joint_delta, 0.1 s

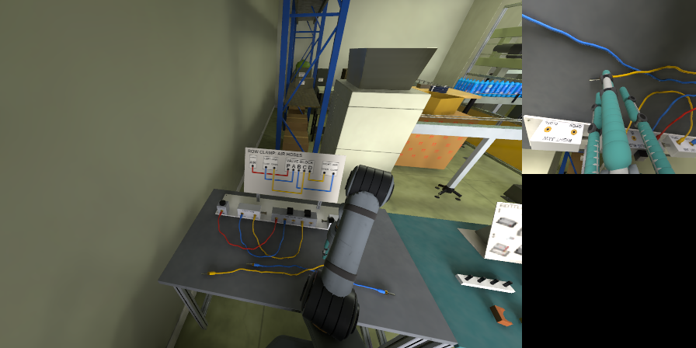R joints -21 44 40 121 -6 22 92, 505 -65 77, 0 0 -100, -87 50 0, 45. Torso joints 856. Base. Camera 26 183 856, 80 14 -58, 17 -99 0

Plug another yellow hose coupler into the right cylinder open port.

R486506548485509462541500 B500500500
